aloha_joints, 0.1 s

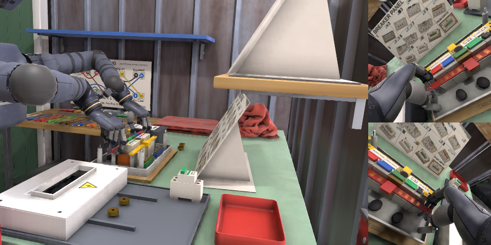R joints 90 18 -97 117 49 -95 107, 475 0 895, 4 -1 -100, 99 -12 4, 11, tips 15 34 124, 23 60 125, 7 60 125, -9 41 58, -21 39 52. L joints 109 63 -120 126 51 -55 71, 503 231 894, 4 0 -100, -99 12 -4, 11, tips 15 -35 124, 24 -61 125, 6 -61 125, -10 -41 58, -21 -40 53. Torso joints 625. Base. Camera 774 -968 1192, -8 98 -19, 99 9 5
[1.900, 1.097, -2.097, 2.198, 0.887, -0.966, 1.237, 0.11, 0.015, -0.035, 0.124, 0.024, -0.061, 0.125, 0.006, -0.061, 0.125, -0.010, -0.041, 0.058, -0.021, -0.040, 0.053, 1.568, 0.311, -1.700, 2.042, 0.849, -1.664, 1.863, 0.11, 0.015, 0.034, 0.124, 0.023, 0.060, 0.125, 0.007, 0.060, 0.125, -0.009, 0.041, 0.058, -0.021, 0.039, 0.052, 0.625, 0.000, 0.000, 0.000]

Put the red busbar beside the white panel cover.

[1.914, 1.103, -2.089, 2.205, 0.907, -0.976, 1.225, 0.00, 0.016, -0.048, 0.119, 0.022, -0.053, 0.122, 0.005, -0.052, 0.121, -0.010, -0.041, 0.057, -0.021, -0.041, 0.051, 1.579, 0.313, -1.686, 2.046, 0.864, -1.673, 1.857, 0.00, 0.016, 0.048, 0.120, 0.022, 0.055, 0.123, 0.006, 0.053, 0.122, -0.010, 0.042, 0.057, -0.021, 0.040, 0.052, 0.625, 0.000, 0.000, 0.000]
